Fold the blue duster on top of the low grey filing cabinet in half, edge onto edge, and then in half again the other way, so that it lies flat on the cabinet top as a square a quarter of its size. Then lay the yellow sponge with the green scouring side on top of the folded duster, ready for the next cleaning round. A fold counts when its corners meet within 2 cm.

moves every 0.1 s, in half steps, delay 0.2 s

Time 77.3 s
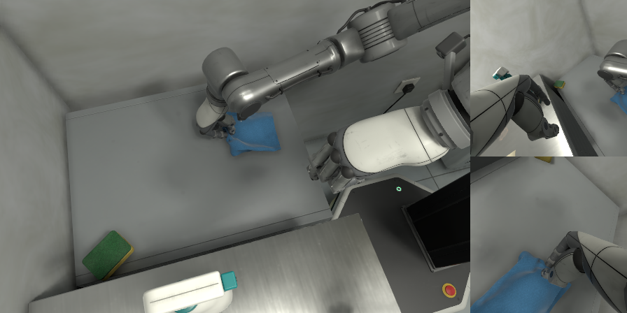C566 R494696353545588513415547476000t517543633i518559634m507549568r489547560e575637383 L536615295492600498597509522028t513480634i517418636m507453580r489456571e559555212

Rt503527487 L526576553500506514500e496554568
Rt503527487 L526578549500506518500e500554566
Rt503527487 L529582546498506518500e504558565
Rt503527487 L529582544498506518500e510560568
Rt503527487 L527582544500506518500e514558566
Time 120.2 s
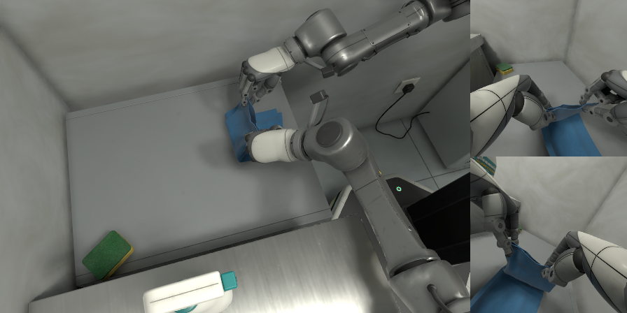C566 R506674362465589472413458476000t517543634i518557635m507549568r489547560e628635413 L512674340488581558596495527000t517457634i518442635m507452568r488453560e576614237

R514508504500500504500t504529486 L516508504497500510500t503471486
R527516509499500506500t504529486 L527516509492500519500t503471486
R535520512497500508500t504529486 L537520512489500525500t503471486
R539524513497500510500t504529486 L541522515491500527500t503471487e525530525
R537524512497500510500t504529486 L540526517490500529500t503471487e529532528
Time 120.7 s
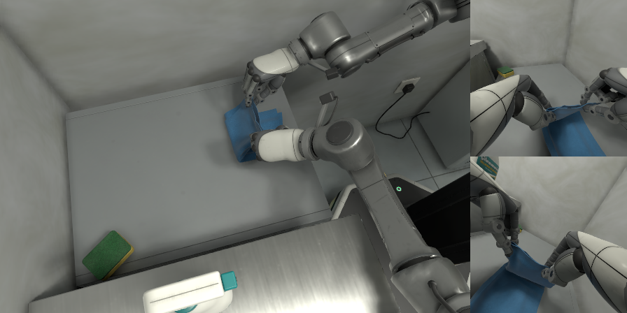C566 R510676364462588472414456476000t517543634i518557635m507549568r489547560e632635412 L515676341481582555596505527000t517457634i518442635m507452568r488453560e578617239

R537524512497500510500t504529486 L538526517490500529500t503471486e541540531
R533524512499500508500t504529486 L537524514491500525500t503471486e549544528
R529518510499500506500t504529486 L531518512493500521500t503471486e546540524
R518510504t504529486 L517510506t503471486e528524515
R506502501500500502500t504529486 L506502501500500504500t503471486
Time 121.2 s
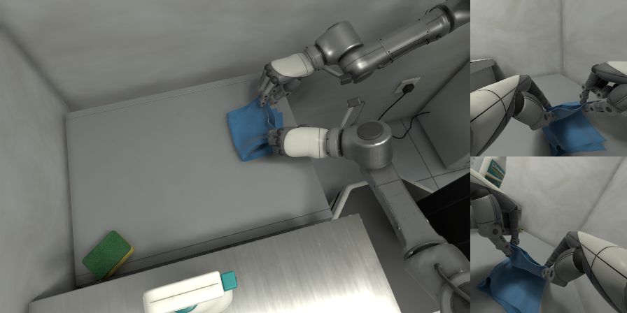C566 R519683368455584470418448477000t517543634i518557635m507549568r489547560e643635410 L525683345461579547592531525000t517457634i518442635m507452568r488453560e588627246

Rt504529486 Lt503471486
Rt504529486 Lt503471487
Rt504529486 L502498498t503471486
Rt504529486 Lt503471486
Rt504529486 Lt503471486
Rt504529486 Lt503471486
Rt504529486 Lt503471486
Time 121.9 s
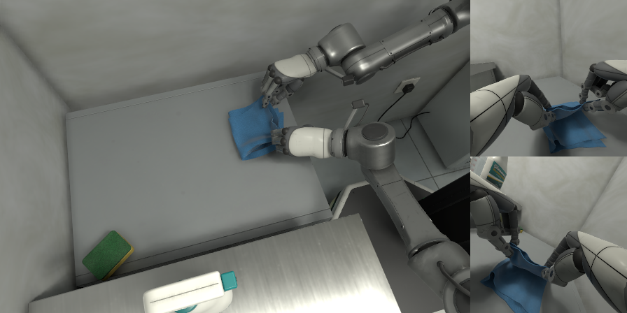C566 R520684368454584470418447477000t517543634i518557635m507549568r489547560e645635410 L526684346458578546591534524000t517457634i518442635m507452568r488453560e592630247

Rt504529486 Lt503471486
Rt504529486 Lt503471486
Rt504529486 Lt503471486
Rt504529486 Lt503471486
Rt504529486 Lt503471486
Rt504529486 Lt503471487
Rt504529486 Lt503471487
Rt504529486 Lt503471486
Rt504529486 Lt503471486
Rt504529486 Lt503471486
Rt504529486 Lt503471486
Rt504529486 Lt503471486
Rt504529486 Lt503471486
Rt504529486 Lt503471486
Rt504529486 Lt503471486
Rt504529486 Lt503471486
Rt504529486 Lt503471486
Rt504529486 Lt503471486
Rt504529486 Lt503471486
Rt504529486 Lt503471486
Rt504529486 Lt503471486
Rt504529486 Lt503471486
Rt504529486 Lt503471486
Rt504529486 Lt503471486
Rt504529486 Lt503471486
Rt504529486 Lt503471486
Rt504529486 Lt503471486
Rt504529486 Lt503471486
Rt504529486 Lt503471486
Rt504529486 Lt503471486
Rt504529486 Lt503471486
Rt504529486 Lt503471486
Rt504529486 Lt503471486
Rt504529486 Lt503471486
Rt504529486 Lt503471486
Rt504529486 Lt503471486
Rt504529486 Lt503471486
Rt504529486 Lt503471486
Rt504529486 Lt503471486
Rt504529486 Lt503471486
Rt504529486 Lt503471486
Rt504529486 Lt503471486
Rt504529486 Lt503471486
Rt504529486 Lt503471486
Rt504529486 Lt503471486
Rt504529486 Lt503471486
Rt504529486 Lt503471486
Rt504529486 Lt503471486
Rt504529486 Lt503471486
Rt504529486 Lt503471486
Rt504529486 Lt503471486
Rt504529486 Lt503471486
Rt504529486 Lt503471486
Rt504529486 Lt503471486
Rt504529486 Lt503471486
Rt504529486 Lt503471486
Rt504529486 Lt503471486
Rt504529486 Lt503471486
Rt504529486 Lt503471486
Rt504529486 Lt503471486
Rt504529486 Lt503471486
Rt504529486 Lt503471486
Rt504529486 Lt503471486
Rt504529486 Lt503471486
Rt504529486 Lt503471486
Rt504529486 Lt503471486
Rt504529486 Lt503471486
Rt504529486 Lt503471486
Rt504529486 Lt503471486
Rt504529486 Lt503471486
Rt504529486 Lt503471486
Rt504529486 Lt503471486
Rt504529486 Lt503471486e481484504
Rt504529486 Lt503471486e467472504
R506500503t504529486 L504502502500500502500t503471486
R511504509498500504500t504529486 L507510509501502506500t503471486
R516506514497500508500t504529486 L512514514503502510500t503471486
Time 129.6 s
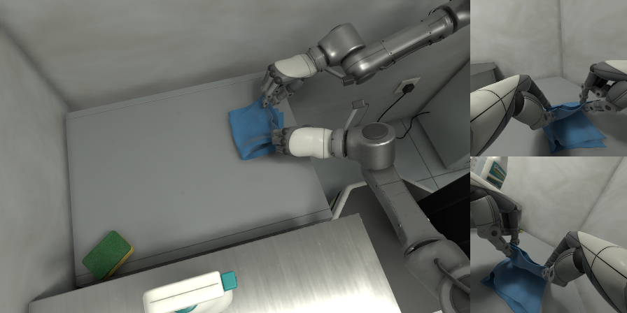C566 R520684368454584470418447477000t517543634i518557635m507549568r489547560e645635410 L526684346458578546591535525000t517457634i518442635m507452568r488453560e588627247

R516506516499500508500t504529486 L514518516505502513500t503471486e525518523
R516508516499502506500t504529486 L512518514505502513500t503471486e531520524
R516512514497500506500t504529486 L511522509503502512500t503471486e529518524
R517512508497500508500t504529486 L513524506501502512500t503471486e523514523
R518514500499500508500t504529486 L514524504499502510500t503471486e515508522
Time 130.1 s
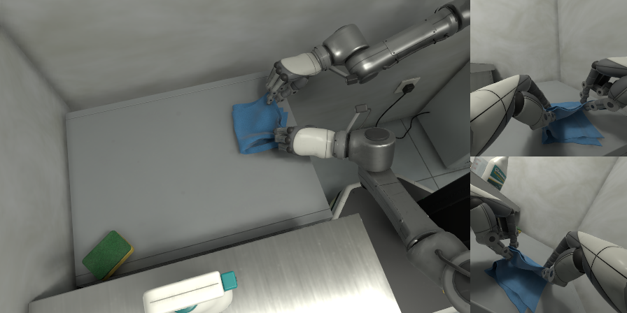C566 R523686372450580468421442479000t517543634i518557635m507549568r489547560e648633411 L528689350451572549587543524000t517457634i518442635m507452568r488453560e593631253

R517510490499500506500t504529486 L509520495499500508500t503471486e510504515
R514506482t504529486 L510516485499500506500t503471486e510508501
R511502479t504529486 L509512477t503471486e512510487
R509502477t504529486 L509508475t503471486e511512479
R506500481t504529486 L506504481t503471486e508510483
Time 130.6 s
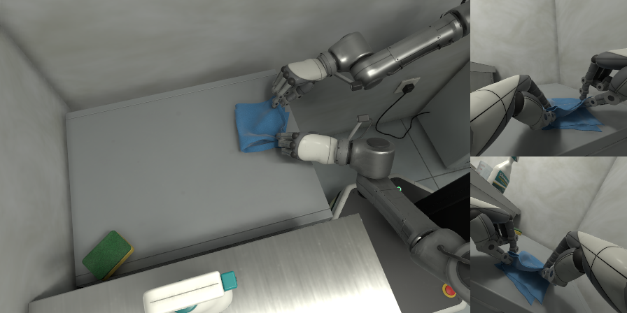C566 R527689371446578467424438479000t517543634i518557635m507549568r489547560e651634408 L530695349446568549583550523000t517457634i518442635m507452568r488453560e597633256

Rt504529486 Lt503471486
R502498498t504529486 L502498498t503471486
Rt504529486 Lt503471486
Rt504529486 L502498498t503471486
Rt504529486 Lt503471486
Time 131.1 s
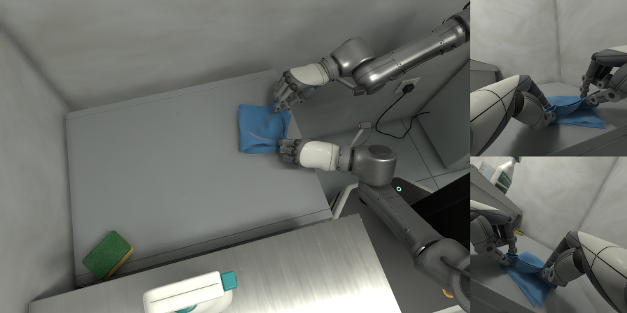C566 R528690368446578467424439479000t517543634i518557635m507549568r489547560e653635406 L531696346446568549584550523000t517457634i518442635m507452568r488453560e599635253

Rt504529486 Lt503471486
Rt504529486 Lt503471486
Rt504529486 Lt503471486
Rt504529486 Lt503471486
Rt504529486 Lt503471486
Rt504529486 Lt503471486
Rt504529486 Lt503471486
Rt504529486 Lt503471486
Rt504529486 Lt503471486
Rt504529486 Lt503471486
Rt504529486 Lt503471486
Rt504529486 Lt503471486
Rt504529486 Lt503471486
Rt504529486 Lt503471486
Rt504529486 Lt503471486
Rt504529486 Lt503471486
Rt504529486 Lt503471486
Rt504529486 Lt503471486
Rt504529486 Lt503471486
Rt504529486 Lt503471486
Rt504529486 Lt503471486
Rt504529486 Lt503471486
Rt504529486 Lt503471487
Rt504529486 Lt503471487
Rt504529486 Lt503471486
Rt504529486 Lt503471486i505528486
Rt504529486 Lt503471486
Rt504529486 Lt503471486
Rt504529486 Lt503471486
Rt504529486 Lt503471486
Rt504529486 Lt503471486
Rt504529486 Lt503471486
Rt504529486 Lt503471486
Rt504529486 Lt503471486
Rt504529486 Lt503471486
Rt504529486 Lt503471486
Rt504529486 Lt503471486
Rt504529486 Lt503471486
Rt504529486 Lt503471486
Rt504529486 Lt503471486
Rt504529486 Lt503471486i505528485
Rt504529486 Lt503471486
Rt504529486 Lt503471486
Rt504529486 Lt503471486
Rt504529486 Lt503471486
Rt504529486 Lt503471486
Rt504529486 Lt503471486
Rt504529486 Lt503471486
Rt504529486 Lt503471486
Rt504529486 Lt503471486
Rt504529486 Lt503471486
Rt504529486 Lt503471486
Rt504529486 Lt503471486
Rt504529486 Lt503471486
Rt504529486 Lt503471486
Rt504529486 Lt503471486
R504498498t504529486 L502498498t503471486
R507502495498504500500t504529486 L501496494498504502500t503471486
R509506489496508500500t504529486 L499494488494508501500t503471486e498500480
R512508487496510502500t504529486 L500494484494508501500t503471486e501502474
R512508485496510502500t504529486 L500494484494508501500t503471486e499502476
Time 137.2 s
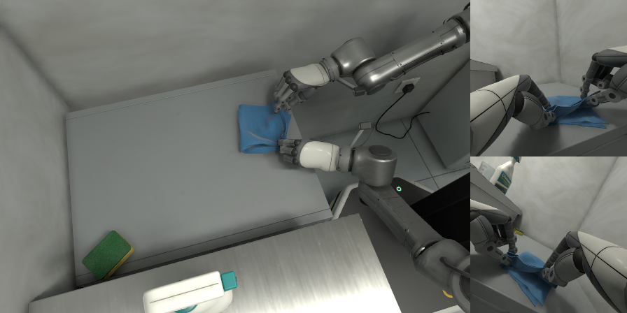C566 R528690368446578467424439480000t517543634i518557635m507549568r489547560e654636404 L531696345446568549584550523000t517457634i518442635m507452568r488453560e598635252

R512508487496510500500t504529486 L498496486492508503500t503471486e497500477
R509510489496510500500t504529486 L497500488492510503500t503471486e498500480
R509510489496508500500t504529486 L499502488494510501500t503471486e498500480
R507508489496506500500t504529486 L500502486494508501500t503471486e500500484
R505504493498504500500t504529486 Lt503471486e499500492
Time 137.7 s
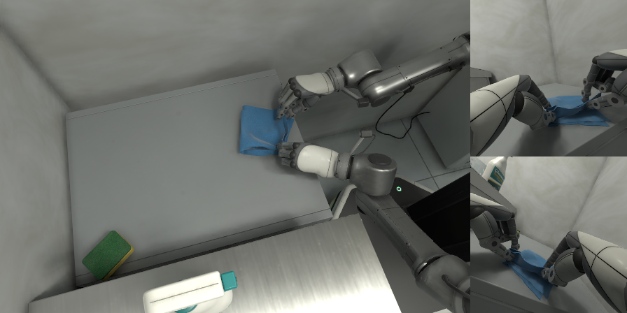C566 R531693364443576469422438490000t517543634i518557635m507549568r489547560e659640393 L530695341449571548584553511000t517457634i518442635m507452568r488453560e598635245

Rt504529486 Lt503471486
Rt504529486 Lt503471486
Rt504529486 Lt503471486
Rt504529486 Lt503471486
Rt504529486 Lt503471486
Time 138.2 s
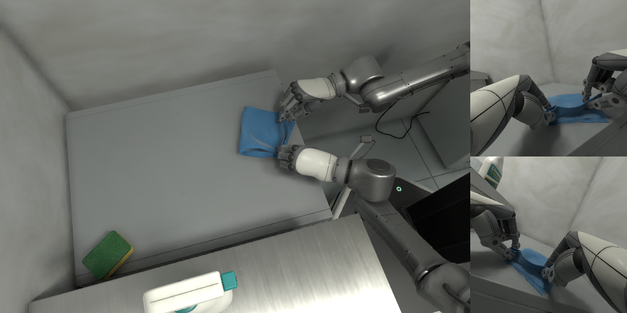C566 R531694363443576470422438494000t517543634i518557635m507549568r489547560e660641389 L530696340451573548584553507000t517457634i518442635m507452568r488453560e598636243

Rt504529486 Lt503471486
Rt504529486 Lt503471486
Rt504529486 Lt503471486
Rt504529486 Lt503471486
Rt504529486 Lt503471486
Rt504529486 Lt503471486
Rt504529486 Lt503471486
Rt504529486 Lt503471486
Rt504529486 Lt503471486
Rt504529486 Lt503471486
Rt504529486 Lt503471486
Rt504529486 Lt503471486
Rt504529486 Lt503471486
Rt504529486 Lt503471486
Rt504529486 Lt503471486
Rt504529486 Lt503471486
Rt504529486 Lt503471486
Rt504529486 Lt503471486
Rt504529486 Lt503471486
Rt504529486 Lt503471486
Rt504529486 Lt503471486
Rt504529486 Lt503471486
Rt504529486 Lt503471486
Rt504529486 Lt503471486
Rt504529486 L502500498t503471486
Rt504529486 L502506498t503471486
Rt504529486 L502510500t503471486
Rt504529486 L502508500t503471486
Rt504529486 L502502498t503471486
Rt504529486 Lt503471486
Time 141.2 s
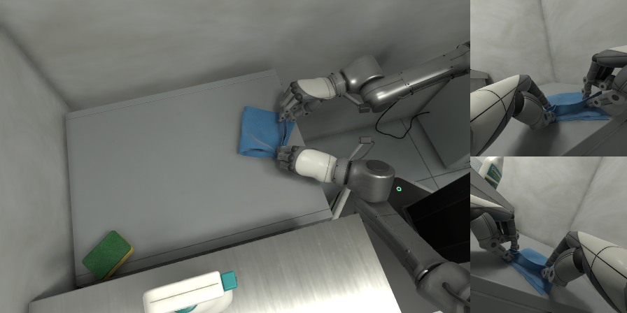C566 R531694363443576470422438494000t517543634i518557635m507549568r489547560e660641389 L530697340450572548584553507000t517457634i518442635m507452568r488453560e599636244

Rt504529486 Lt503471486
Rt504529486 Lt503471486
Rt504529486 Lt503471486
Rt504529486 L502500498t503471486
Rt504529486 Lt503471486
Rt504529486 Lt503471486
Rt504529486 Lt503471486
Rt504529486 Lt503471486
Rt504529486 Lt503471486
Rt504529486 Lt503471486
Rt504529486 Lt503471486
Rt504529486 Lt503471486
Rt504529486 Lt503471486
Rt504529486 Lt503471486
Rt504529486 Lt503471486
Rt504529486 Lt503471486
Rt504529486 Lt503471486
Rt504529486 Lt503471486
Rt504529486 Lt503471486
Rt504529486 Lt503471486
Rt504529486 Lt503471486
Rt504529486 Lt503471486
Rt504529486 Lt503471486
Rt504529486 Lt503471486
Rt504529486 Lt503471486
Rt504529486 Lt503471486
Rt504529486 Lt503471486
Rt504529486 Lt503471486
Rt504529486 Lt503471486
Rt504529486 Lt503471486
Rt504529486 Lt503471486
Rt504529486 Lt503471486
Rt504529486 Lt503471486
Rt504529486 Lt503471486
Rt504529486 Lt503471486
Rt504529486 Lt503471486
Rt504529486 Lt503471486
Rt504529486 Lt503471486
Rt504529486 Lt503471486
Rt504529486 Lt503471486
Rt504529486 Lt503471486
Rt504529486 Lt503471486
Rt504529486 Lt503471486
Rt504529486 Lt503471486
Rt504529486 Lt503471486
Rt504529486 Lt503471486
Rt504529486 Lt503471486
Rt504529486 Lt503471486
Rt504529486 Lt503471486
Rt504529486 Lt503471486
Rt504529486 Lt503471486
Rt504529486 Lt503471486
Rt504529486 Lt503471486
R498488502500498498500t504529486 L500490502499498494500t503471486
R491472507501492494500t504529486 L495474505500494486500t503471486e509506495
R481458508501490490500t504529486 L489460507501490478500t503471486e507504495
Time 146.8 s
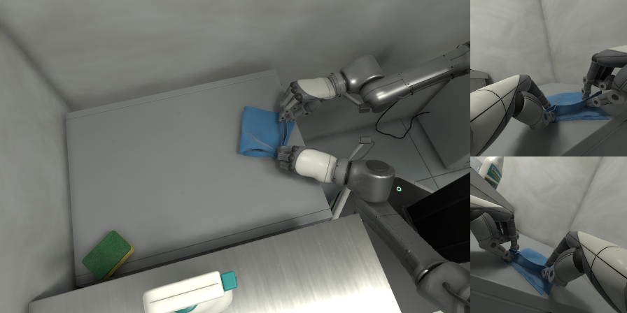C566 R531694363443576470422438494000t517543634i518557635m507549568r489547560e660641389 L530697340450572548584553507000t517457634i518442635m507452568r488453560e599636243

R473450507501490488500t504529486 L485450506499488472500t503471486e497498496
R464450502504494486500t504529486 L481448504502490470500t503471486e478484497
R458452497506496487500t504529486 L476450501504492468500t503471486e464474496
R457454493506498487500t504529486 L470454496506494466500t503471486e460470495
R455456493505500489500t504529486 L466456494506498466500t503471486e459468493
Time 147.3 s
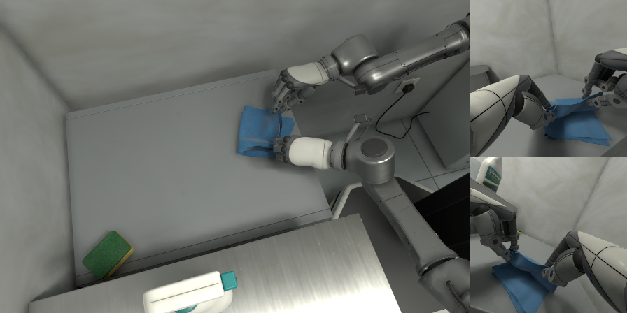C566 R525684365452581467417446487000t517543634i518557635m507549568r489547560e653638401 L527687341464582545593534514000t517457634i518442635m507452568r488453560e597635242

R453460492505500489500t504529486 L464458494508498469500t503471486e458464495
R451468490507498489500t504529486 L461460493508498469500t503471486e456460497
R447474488507496491500t504529486 L455466491508496469500t503471486e456460501
R443482487505496491500t504529486 L447474488510494471500t503471486e459460507
R441488487505494491500t504529486 L443482485509492477500t503471486e464462512
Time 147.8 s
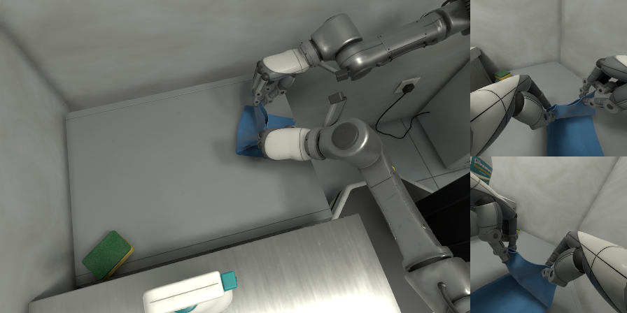C566 R513674363463588471411457483000t517543634i518557635m507549568r489547560e637639406 L518676340489586550598502518000t517457634i518442635m507452568r488453560e586626240

R441492487505492491500t504529486 L441488485506490481500t503471486e458452513
R443496485505492489500t504529486 L442496483506490485500t503471486e450440512
R443500485505494489500t504529486 L442498483508490487500t503471486e452436512
R443504485505496489500t503529486 L444504481507492489500t503471486e460442517
R444510483505498489500t503529486 L446510481505494493500t503471486e469448524
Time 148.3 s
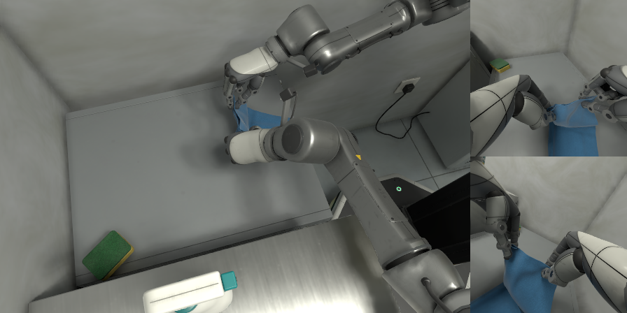C566 R497672359474593473409467476000t517543634i518557635m507549568r489547560e614636411 L503673337504582557595479524000t517457634i518442635m507452568r488453560e575613241

R446514483506498487500t503529486 L448514480504496497500t503471486e474454533
R448516484506498487500t503529486 L448518480504496498500t503471486e485466541
R452512484503498488500t504529486 L452516482504496500500t503471486e494482548
R461512485503500488500t504529486 L463512486t503471486
R475506491t504529486 L477506489502498500500t503471486
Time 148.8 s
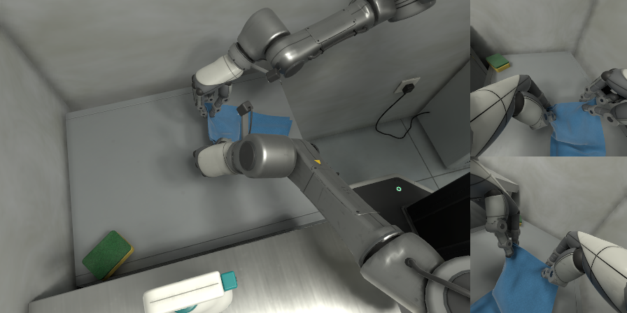C566 R481676355486596477406480472000t517543634i518557635m507549568r489547560e593632408 L487677333506578562592471527000t517457634i518442635m507452568r488453560e567601248

R491500495502500498500t503529487 Lt503471486
Rt503529487 Lt503471486
Rt503529487 Lt503471486
Rt503529487 Lt503471486
Rt503528486 Lt503471486
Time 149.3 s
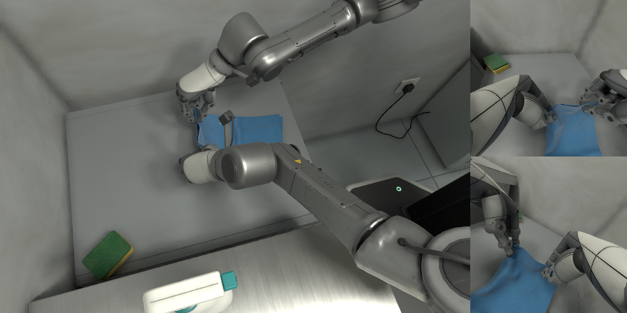C566 R475679353492597479405486471000t517543633i518557635m507549568r489547560e584630405 L481679331506577563591470528000t517457634i518442635m507452568r488453560e567600254

Rt503528486 Lt503471486
Rt503529486 Lt503471486
Rt503529486 Lt503471486
Rt503529487 Lt503471486
Rt503529486 Lt503471486
Rt503529486 Lt503471486
Rt503529486 Lt503471486
Rt503529486 Lt503471486
Rt503529486 Lt503471486
Rt503529486 Lt503471486
Rt503529486 Lt503471486
Rt503529486 Lt503471486
Rt503529486 Lt503471486
Rt503529486 Lt503471486
Rt503529486 Lt503471486
Rt503529486 Lt503471486
Rt503529486 Lt503471486
Rt503529486 Lt503471486
Rt503529486 Lt503471486
Rt503529486 Lt503471486
Rt503529486 Lt503471486
Rt503529486 Lt503471486
Rt503529486 Lt503471486
Rt503529486 Lt503471486
Rt503529486 Lt503471486
Rt503529486 Lt503471486
Rt503529486 Lt503471486
Rt503529486 Lt503471486
Rt503529486 Lt503471486
Rt503529486 Lt503471486
Rt503529486 Lt503471486
Rt503529486 Lt503471486
Rt503529486 Lt503471486
Rt503529486 Lt503471486
Rt503529486 Lt503471486
Rt503529486 Lt503471486
Rt503529486 Lt503471486
Rt503529486 Lt503471486
Rt503529486 Lt503471486
Rt503529486 Lt503471486
Rt503529486 Lt503471486
Rt503529486 Lt503471486
Rt503529486 Lt503471486
Rt503529486 Lt503471486
Rt503529486 Lt503471486
Rt503529486 Lt503471486
Rt503529486 Lt503471486
Rt503529486 Lt503471486
Rt503529486 Lt503471486
Rt503529486 Lt503471486
Rt503529486 Lt503471486
Rt503529486 Lt503471486
Rt503529486 Lt503471486
Rt503529486 Lt503471486
Rt503529486 Lt503471486
Rt503529486 Lt503471486
Rt503529486 Lt503471486
Rt503529486 Lt503471486
Rt503529486 Lt503471486
Rt503529486 Lt503471486
R504496498t503529486 L508496499t503471486
R520492502500500504500t503529486 L522492501496502500500t503471486
R538488505497502508500t503529486 L538486505494504501500t503471486
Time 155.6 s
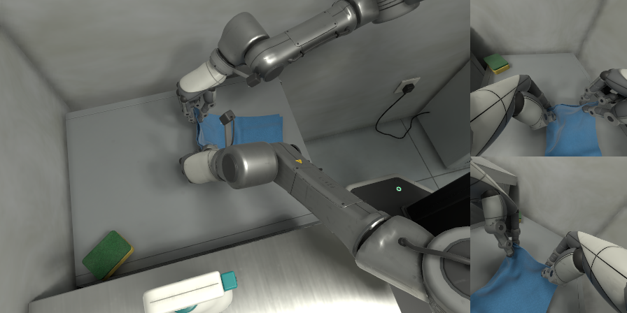C566 R475678353492597479405486471000t517543634i518557635m507549568r489547560e584630405 L481679331505577563591471528000t517457634i518442635m507452568r488453560e567600254

R553486508495502511500t503529486 L552478506492504501500t503471486
R563484510494502513500t503529486 L560478507490506501500t503471486
R565482510494502513500t503529486 L561480509490506501500t503471486e491486473
R565484510494502513500t503529486 L561482509490506501500t503471486
R566492508494500513500t503529486 L562490507490506503500t503471486
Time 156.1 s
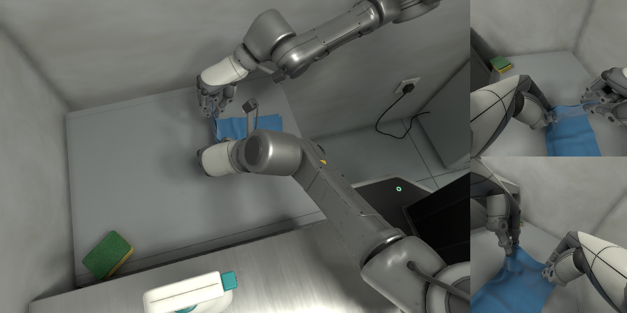C566 R487675355483596476407476473000t517543634i518557635m507549568r489547560e598634409 L493675333506582557593474527000t517457634i518442635m507452568r488453560e566599245

R568500506492500513500t503529486 L564498506489504505500t503471486
R566506506490498513500t503528486 L566506506491502507500t503471486
R566510506490498513500t503528486 L564512506491502509500t503471486e511518493
R566516506490498513500t503528487 L562520503490502515500t503471486e514524500
R564522506488496513500t503528487 L560528503491502521500t503471486e522536503
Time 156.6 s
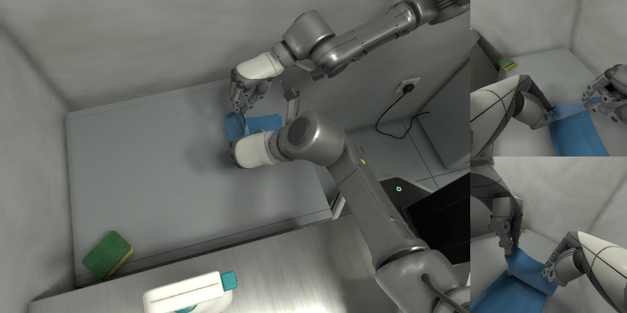C566 R504674358471591470410463475000t517544633i518557635m507549568r489547560e620636411 L509675335503587549595481527000t517457634i518442635m507452568r488453560e567601239

R560530503490496513500t503529487 L554536502491502527500t503471486e527546509
R554538502490498515500t503528487 L548542502490500531500t503471486e532550516
R550544502490498517500t503528487 L544542503492500533500t503471486
R548548502492498517500t503528486i506471485 L540540503492500533500t503471486e546558522
R540544501492498517500t503528487 L532534502492500529500t503471486e550560518
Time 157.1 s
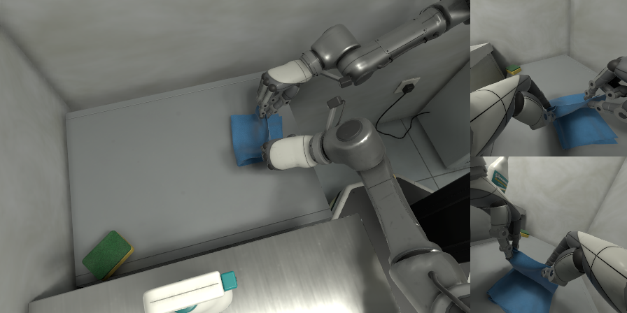C566 R519682359461583461417450477000t517544634i518557635m507549568r489547560e639635411 L522684335482590540596507527000t517457634i518442635m507452568r488453560e573610239

R530536500494498515500t503529487 L524526503495500524500t503471486e548554516
R518522500497500510500t503529487 L512516499496500514500t503471486e531532510
Rt503529486 Lt503471486
Rt503529486 Lt503471486
Rt503529486 Lt503471486
